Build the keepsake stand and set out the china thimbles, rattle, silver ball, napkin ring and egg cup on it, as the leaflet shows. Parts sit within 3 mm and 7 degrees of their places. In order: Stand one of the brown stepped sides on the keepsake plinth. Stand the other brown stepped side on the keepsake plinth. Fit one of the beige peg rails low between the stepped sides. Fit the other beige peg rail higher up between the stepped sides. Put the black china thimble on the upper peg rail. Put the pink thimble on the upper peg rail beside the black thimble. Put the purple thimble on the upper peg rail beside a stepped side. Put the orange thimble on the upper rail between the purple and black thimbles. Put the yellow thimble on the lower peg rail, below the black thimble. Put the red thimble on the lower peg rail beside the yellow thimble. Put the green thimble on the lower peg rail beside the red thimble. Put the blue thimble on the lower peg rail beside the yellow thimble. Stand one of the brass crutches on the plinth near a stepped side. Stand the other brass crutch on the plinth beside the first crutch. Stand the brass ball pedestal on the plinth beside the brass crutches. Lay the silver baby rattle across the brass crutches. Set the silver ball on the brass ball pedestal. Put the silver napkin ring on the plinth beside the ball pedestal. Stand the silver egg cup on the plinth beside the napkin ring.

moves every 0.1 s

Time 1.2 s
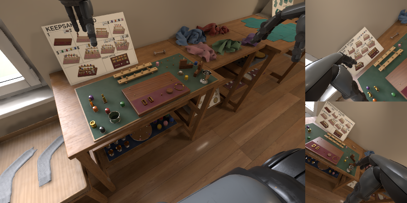C547 R587549348501600500458500591096t517487622i529606624m506607625r482607621e615575281 L452546364500600502542501409096t517513622i529394623m506393625r482393621e408515271 E475548

hold
R500498500 L500498500
R500492500e500492500 L500492500e500492500
R500485499e500485499 L500485500e499484500
R500479499e500479500 L499479499e499479500
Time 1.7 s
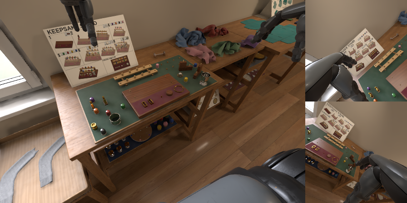C547 R587549348501600500458500591096t517487622i529606624m506607625r482607621e615576281 L452546364500600501542501409096t517513622i529394623m506393625r482393621e408516271 E475548

R500474499e500476502 L499475499e501477500
R500473500e501474502 L500473500e502476500
R500477500e500477501 L500476500e501478500
R500479500e500479501 L500479500e500480500
R499479500e500480500 L500480500e500480500
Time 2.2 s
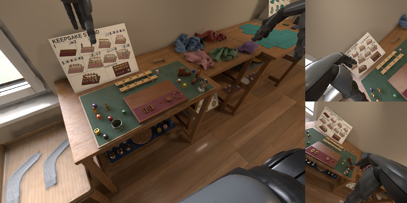C547 R587548348501600500458500591096t517487622i529606624m506607625r482607621e615575281 L452544364500600501543501410096t517513622i529394623m506393625r482393621e409515271 E475548

R499479500e500479500 L500479500e500479500
R500480500e500480499 L500480499e500479500
R500481500e500481499 L500481499e499480500
R500481500e500481499 L500481500e499480500
R500484500e499483498 L500485500e499481500
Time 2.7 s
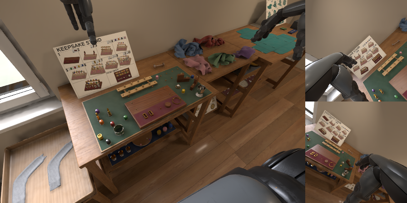C547 R587548348501600500458500591096t517487622i529606624m506607625r482607621e615575281 L452545364500600502543501409096t517513622i529394623m506393625r482393621e409516271 E475548

R500491499e499490498 L500491500e499488500
hold
R500500500
hold
hold
hold
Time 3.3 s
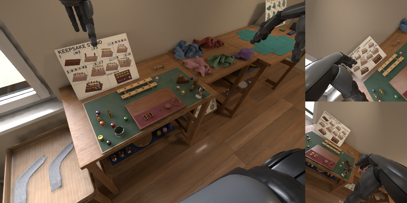C547 R587549348501600500458500591096t517487622i529606623m506607625r482607621e615575281 L452546364500600501543501410096t517513622i529394623m506393625r482393621e408515271 E475548

B500500498
B500500492
B500500482
B500500471
R502500499 L502500500 B500500462
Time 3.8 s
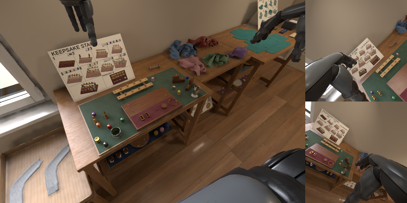C547 R587549348501600500458500591096t517487622i529606623m506607625r482607621e616575281 L452546364500600502543501410096t517513622i529394623m506393625r482393621e409515271 E476548

B500500455
R502500499 B500500447
L501499500 B500500441
B500500435
B500500430
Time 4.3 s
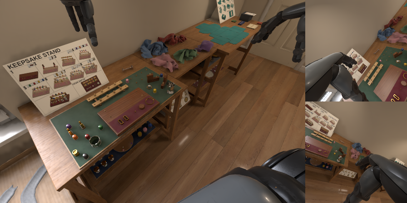C547 R587549348501600500458500591096t517487622i529606623m506607625r482607621e615575281 L452546364500600501543501410096t517513622i529394623m506393625r482393621e409515271 E476548

B500500425
B500500421
L501500499 B500500419
B500500418
B500500418
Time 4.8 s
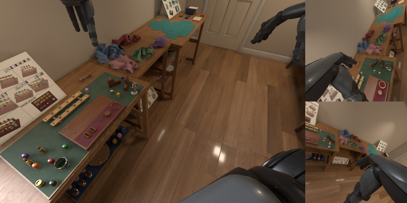C547 R587549348501600500458500591096t517487622i529606623m506607625r482607621e615575281 L453546364500600501543501410096t517513622i529394623m506393625r482393621e409515271 E476548

B500500418
B500500420
B500500424
B500500429
B500500434
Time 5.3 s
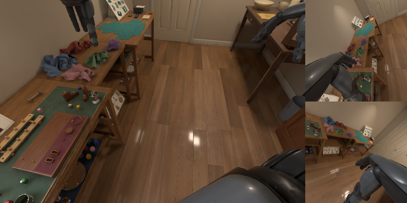C547 R587549348501600500458500591096t517487622i529606623m506607625r482607621e615575281 L453546364500600501543501410096t517513622i529394623m506393625r482393621e409515271 E475548

B500500440
B500500448
L498500500 B500500456
B500500463
B500500472
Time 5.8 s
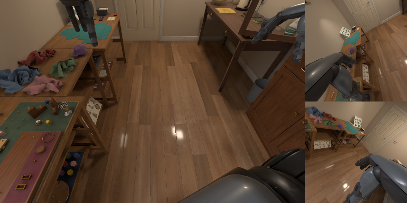C547 R587549348501600500458500591096t517487622i529606623m506607625r482607621e615575281 L452546364500600501543501410096t517513622i529394623m506393625r482393621e408515271 E475548

R498499500 B500500481
L499500499 B500500491
R498500501 L498500499 B503500498
B512500501
L498500501 B525500501
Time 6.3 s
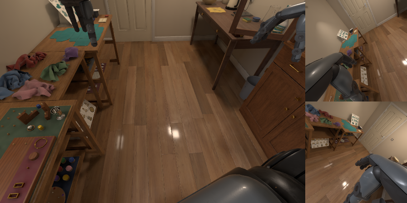C547 R587549349500600501458499591096t517487622i529606623m506607625r482607621e615575282 L452545364500600502543502410096t517513622i529394623m506393625r482393621e408515272 E475548

R498501504 B536500500
B546500500
B555500500
B560500500
B563500500
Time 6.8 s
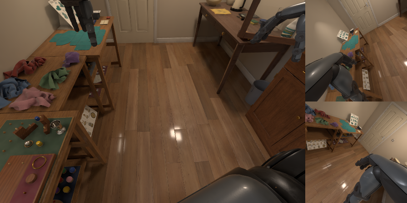C547 R587549348501600500458500591096t517487622i529606623m506607625r482607621e615575281 L452546364500600502543501410096t517513622i529394623m506393625r482393621e408515271 E475548

B564500500
B563500500
B560500499
B553500499
B544500500
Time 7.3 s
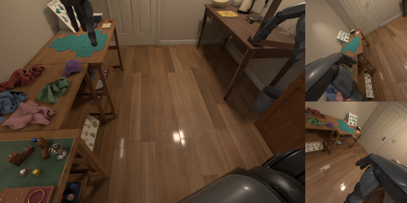C547 R587550348501600500458500591096t517487622i529606623m506607625r482607621e616575280 L452546363500600501543501410096t517513622i529394623m506393625r482393621e409515270 E476548

B534500500
B522500500
B511500500
B503500504
B501500512
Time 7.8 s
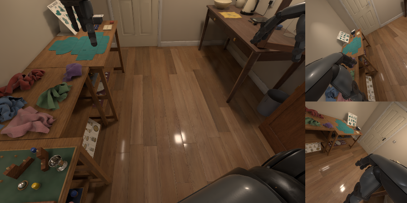C547 R587549348501600500458500591096t517487622i529606623m506607625r482607621e615575280 L452546363500600501543501410096t517513622i529394623m506393625r482393621e409515271 E476548

B503500524
B505500535
R496500503 L495502503 B506500544
R496500502 B508500553
L498500499 B509500559
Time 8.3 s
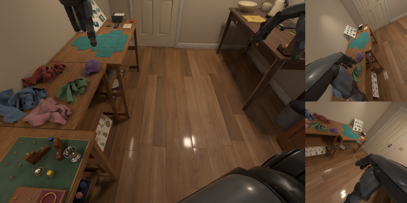C547 R587549348501600500458500591096t517487622i529606623m506607625r482607621e615575281 L452546364500600501543501410096t517513622i529394623m506393625r482393621e408515271 E475548

R499499499 B510501566
B510501571
L499500499 B511501576
B512501578
B513501581
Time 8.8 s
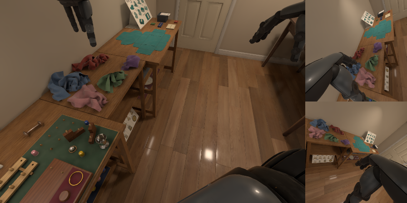C547 R586549349501600500458500591096t517487622i529606623m506607625r482607621e615575281 L451546363500600501543501410096t517513622i529394623m506393625r482393621e408515271 E475548

B512501581
B512501579
B512501576
B511501572
B510501567
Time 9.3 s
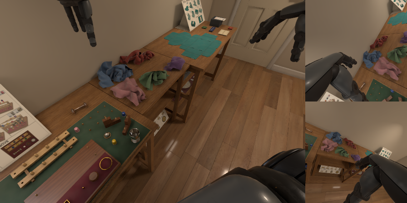C547 R586549349501600500458500591096t517487622i529606623m506607625r482607621e615575281 L451546363500600501543501410096t517513622i529394623m506393625r482393621e408515271 E476548

B509501560
B508501552
B507501544
R502500499 L502499500 B506500536
B504500526
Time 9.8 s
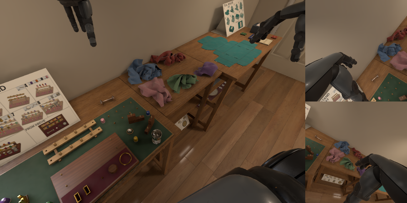C547 R586549349501600500458500591096t517487622i529606623m506607625r482607621e615575281 L452546363500600501543501410096t517513622i529394623m506393625r482393621e408515271 E476548

B502500516
R502500498 L502499499
L502499499
hold
hold
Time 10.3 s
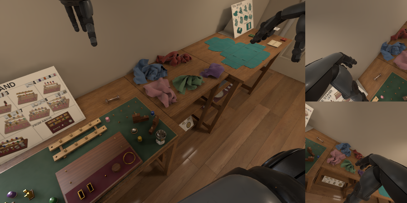C547 R587549348501600500458500591096t517487622i529606623m506607625r482607621e615575281 L452546364500600502543501409096t517513622i529394623m506393625r482393621e408515271 E475548

hold
hold
hold
hold
E503501
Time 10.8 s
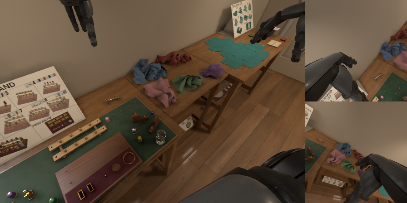C547 R587549348501600500458500591096t517487622i529606623m506607625r482607621e615575281 L452546364500600502542501409096t517513622i529394623m506393625r482393621e408515271 E476548

E521506
E551513
E584522
E607528
E614530
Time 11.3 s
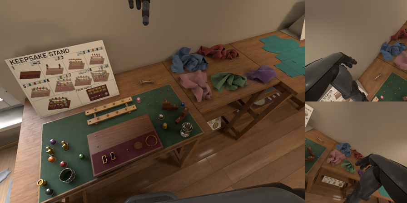C553 R622548311501600500492500600096t517487622i529606623m506607625r482607621e625573238 L502544373501600501508501400096t517513622i529394623m506393625r482393621e428513302 E496553

E601527
E570519
hold
hold
hold
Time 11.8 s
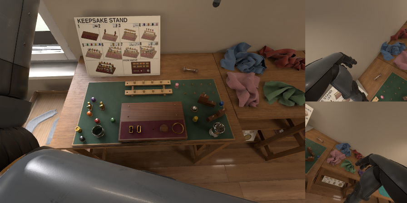C557 R640546273501600500523500597096t517487622i529606623m506607625r482607621e621572202 L544543368501600501477501403096t517513622i529394623m506393625r482393621e452512322 E514558

hold
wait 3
R500500501
R499501504500499500500
R497503510500498500500
R496505517501496500500
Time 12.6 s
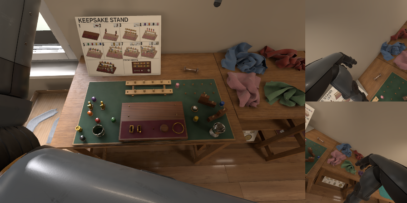C557 R640547275501600500521500598096t517487622i529606623m506607625r482607621e621571202 L544543368501600501477501403096t517513622i529394623m506393625r482393621e452512322 E514558

R494506524501494500500e503500509
R491508530501493501500e504499512
R489511536501492501500e505498513
R486514540501491500500e505498514
R483516543502491500500e505497516
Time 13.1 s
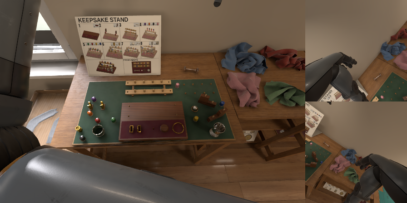C557 R634553294500600501506499600096t517487622i529606623m506607625r482607621e623570208 L544543368501600501477501403096t517513622i529394623m506393625r482393621e452512322 E514558

R480518546502490501500e505496517
R477522546502489501500e504497516
R475525546502489500500e504496516
R473527545502489500500
R472530542501489501500
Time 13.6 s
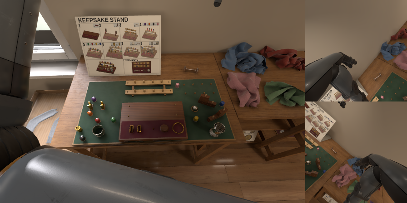C557 R621566319499600502486498599096t517487622i529606623m506607625r482607621e626567218 L544543368501600501477501403096t517513622i529394623m506393625r482393621e452512322 E514558

R471533539501490501500e503494516
R471535535502491500500e503492513
R473537531501491500500e502494514
R475538526501492500500e502493512
R478538522501493500500e502491510
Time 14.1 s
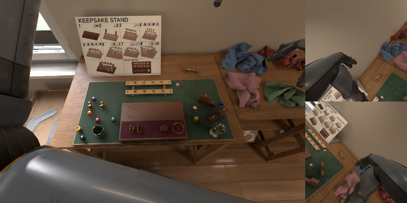C557 R606586335499600502469498595096t517487622i529606623m506607625r482607621e628562226 L544543368501600501477501403096t517513622i529394623m506393625r482393621e452512322 E514558

R482538516501493500500e501494510
R485537512501494500500e501493508
R488536508500495500500e501492507
R491533505500496499500e501491506
R494530503500497499500e501491504
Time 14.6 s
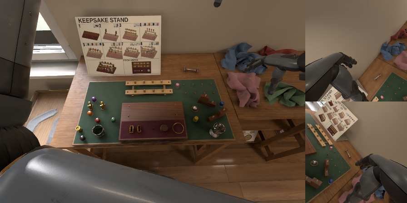C557 R600606341500600501460499592096t517487622i529606623m506607625r482607621e628558231 L544543368501600501477501403096t517513622i529394623m506393625r482393621e452512322 E514558

R496527501500498500500e501492502
R498523499500498500500e501493501
R499519498e500496503
R500514498500499499500e500497502
R500511499e500497502
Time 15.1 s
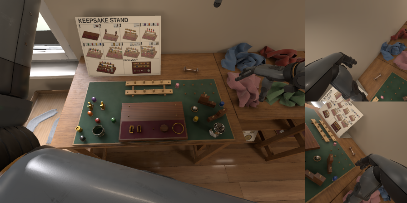C557 R599617340501600500457500590096t517487622i529606623m506607625r482607621e628555233 L544543368501600501477501403096t517513622i529394623m506393625r482393621e452512322 E514558

R500507499e500499501
Re500499501
hold
hold
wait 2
L501501499500500499500
